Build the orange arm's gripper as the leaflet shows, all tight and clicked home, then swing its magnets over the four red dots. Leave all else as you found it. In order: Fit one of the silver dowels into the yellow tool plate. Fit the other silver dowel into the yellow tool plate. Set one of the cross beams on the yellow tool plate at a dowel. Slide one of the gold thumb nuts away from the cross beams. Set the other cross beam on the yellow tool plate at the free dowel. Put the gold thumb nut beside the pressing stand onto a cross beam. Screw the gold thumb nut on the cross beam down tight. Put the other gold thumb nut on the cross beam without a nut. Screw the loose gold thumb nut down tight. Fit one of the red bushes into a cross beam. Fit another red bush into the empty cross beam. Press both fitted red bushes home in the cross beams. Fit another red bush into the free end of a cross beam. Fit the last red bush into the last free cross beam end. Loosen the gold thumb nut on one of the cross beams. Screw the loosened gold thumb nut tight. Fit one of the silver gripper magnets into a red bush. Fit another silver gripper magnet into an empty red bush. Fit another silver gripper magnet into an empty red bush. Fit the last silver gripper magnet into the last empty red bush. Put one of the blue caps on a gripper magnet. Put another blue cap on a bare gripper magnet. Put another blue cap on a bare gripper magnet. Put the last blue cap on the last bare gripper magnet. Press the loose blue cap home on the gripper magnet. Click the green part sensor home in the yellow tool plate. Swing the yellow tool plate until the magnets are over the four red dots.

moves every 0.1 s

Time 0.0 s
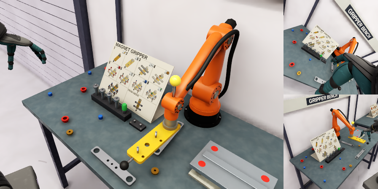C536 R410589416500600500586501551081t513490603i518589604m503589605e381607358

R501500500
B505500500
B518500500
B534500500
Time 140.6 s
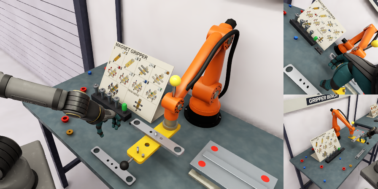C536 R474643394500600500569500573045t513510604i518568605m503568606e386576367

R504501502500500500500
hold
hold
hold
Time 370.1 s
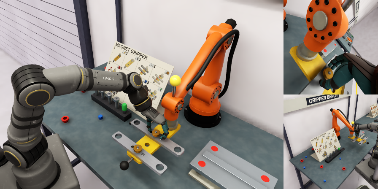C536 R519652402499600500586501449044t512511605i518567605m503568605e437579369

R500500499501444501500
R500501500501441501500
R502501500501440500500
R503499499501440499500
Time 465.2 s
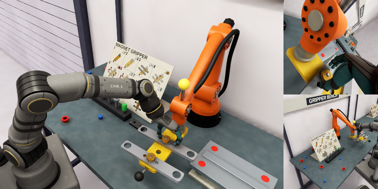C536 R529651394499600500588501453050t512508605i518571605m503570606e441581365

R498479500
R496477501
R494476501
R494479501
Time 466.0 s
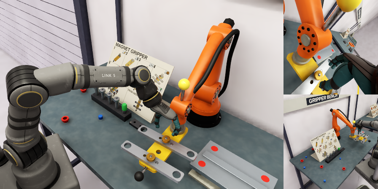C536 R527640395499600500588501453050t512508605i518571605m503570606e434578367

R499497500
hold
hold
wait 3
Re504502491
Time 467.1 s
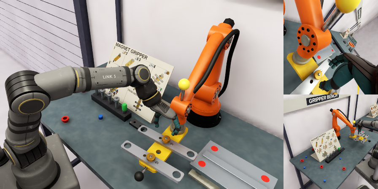C536 R526639395499600500588501453052t512507605i518572605m503572606e436580362

R473499511500493500500
R463501517500491500500e464489506
R454502521500488501500e469495488
R448502523500487501500
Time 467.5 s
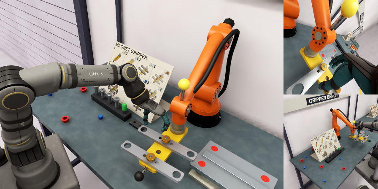C536 R517639399500600500592501460054t512506605i518573605m503572605e427577363

R445498523500485501500
R443496524500485500500
R442496526500484500500e494513460
R442498527500484500500
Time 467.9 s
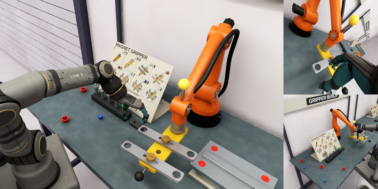C536 R496639407499600500598500478054t512506605i518573605m503572605e422580349

R443501528501485501500
R445506528501485501500e502509483
R447512529500486501500
R449518530500486501500
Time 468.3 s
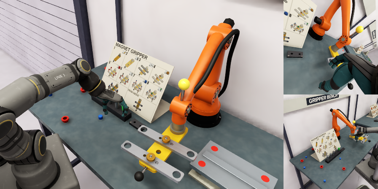C536 R477640416500600500600500495054t512506605i518573605m503572605e422583342

R451522531500486501500e507499505
R452525532500486501500
R452526532500486501500
R451526532500486501500
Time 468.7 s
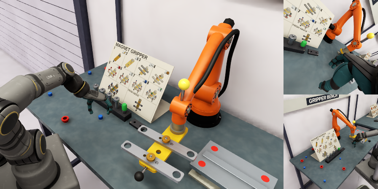C536 R463647425500600499600500509054t512506605i518573605m503572605e423581345

R450525532501486501500
R450525531501486501500e501490529
R451525530501486501500
R451525530500486501500
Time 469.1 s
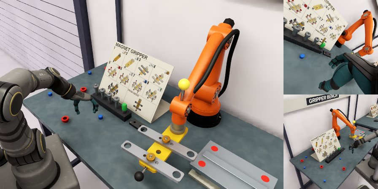C536 R444657437500600499596500527054t512506605i518573605m503572605e423578355

R451524532500486501500
R451523535500486501500
R451523535501486501500
R452524533501486501500
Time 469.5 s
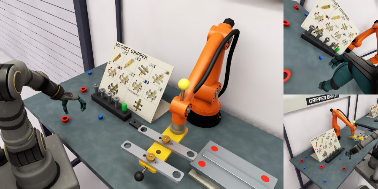C536 R427665447500600499591500542054t512506605i518573605m503572605e418575369

R455530531501486501500
R461537530501487501500
R470540524501489501500
R480539516500492501500
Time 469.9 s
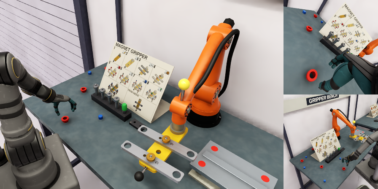C536 R414674456500600499585501553054t512506605i518573605m503572605e409576384

R490531509500495501500
R497524505
R500514503
R501507501
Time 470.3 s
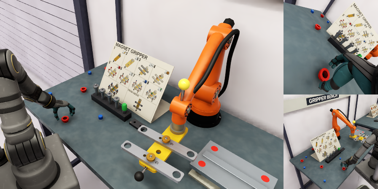C536 R410685459500600498581501558054t512506605i518573605m503572605e404578393

hold
hold
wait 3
R502499500
R502498500
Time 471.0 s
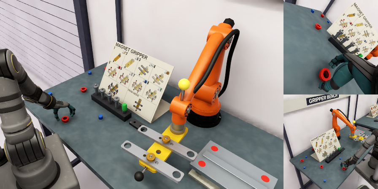C536 R410686459499600499581501558054t512506605i518573605m503572605e404579393

hold
hold
hold
R501501500
R501503500
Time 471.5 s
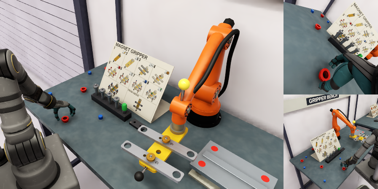C536 R410686460499600499581501558054t512506605i518573605m503572605e404579393

R501505499
R501506499
R501506498
R501505499
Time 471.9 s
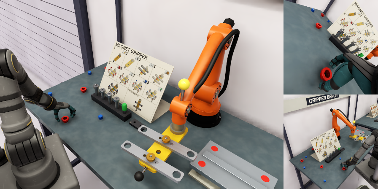C536 R410688459499600499581501558054t512506605i518573605m503572605e403579394

R501504499
hold
hold
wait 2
Rt500504500i500495500m500495500
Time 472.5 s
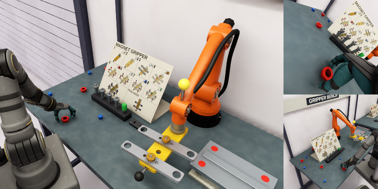C536 R410689459499600499581501558054t512506605i518573605m503572605e402580395

hold
Rm500495500
Rt500504500i500495500m500495500
Rt500504500i500495500m500495500
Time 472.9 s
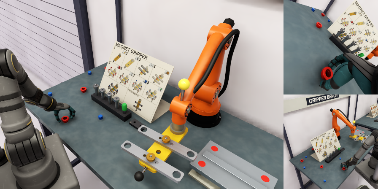C536 R410689459499600499581501558044t513510605i518567605m503567606e402580395

Ri500495500m500495500
Rt500504500i500495500m500494500
Rt500504500i500494500m500494500
Rt500504500i500494500m500494500
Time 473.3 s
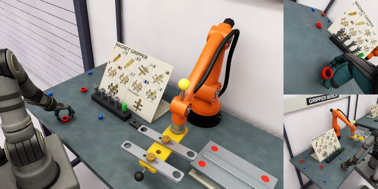C536 R410689459499600499581501558035t513514605i518562605m503561606e402580395

Rt500505500i500494500m500494500
Rt500503499i500498499m500499499
Rt500507499i500497499m500499499
Rt501512497i500495498m500498498
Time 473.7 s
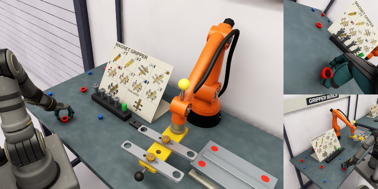C536 R410689459499600499581501558031t513514605i518558605m503558606e402580395

Rt501512498i500494499m500496499
Rt501512498i500492499m500495499
Ri499492498
hold
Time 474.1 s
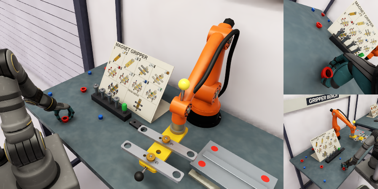C536 R410689459499600499581501558029t513516604i518558606m503558606e402580395

hold
hold
hold
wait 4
R501493499
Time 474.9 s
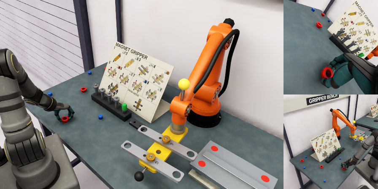C536 R410689459499600499581501558029t513516604i517558605m503558606e402580395

R501486499
R502476498
R504469497
R511465494
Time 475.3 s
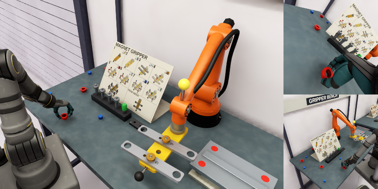C536 R410684459499600499581501558029t513516604i517558605m503558606e405577390

R518465489500501500500
R524467484
R527468480500502500500
R529469478
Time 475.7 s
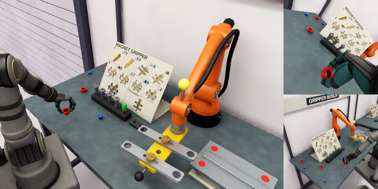C536 R417671455499600499582501557029t513516604i517558605m503558606e413575378

R530470478500502500500e526501456
R531472477
R532475476
R533478475500502500500
